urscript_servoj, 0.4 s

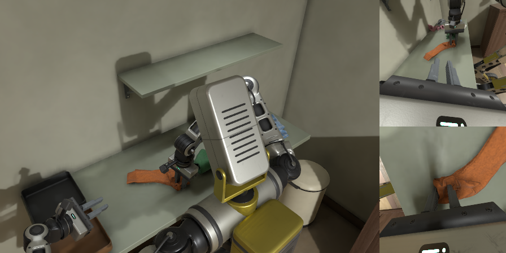R joints 125 18 -120 120 -75 59 -8, 352 -41 19, 12 2 -99, 98 15 13, 23. L joints 79 98 -82 112 164 -64 69, 353 275 141, 20 -94 -28, -91 -8 -40, 17. Torso joints 224. Base. Camera -303 468 917, 61 -52 -60, -65 -76 0
servoj([2.1739, 0.3141, -2.1015, 2.0912, -1.3155, 1.0233, -0.1375]) # right
rq_move(202) # right
servoj([1.3781, 1.7187, -1.4296, 1.9571, 2.8658, -1.1204, 1.2101]) # left
rq_move(214) # left
set_torso([0.224])
set_base([0.000, 0.000, 0.0000])

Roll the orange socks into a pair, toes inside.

servoj([2.1639, 0.3088, -2.1051, 2.0694, -1.3152, 1.0264, -0.1520]) # right
rq_move(229) # right
servoj([1.3783, 1.7179, -1.4292, 1.9563, 2.8656, -1.1207, 1.2111]) # left
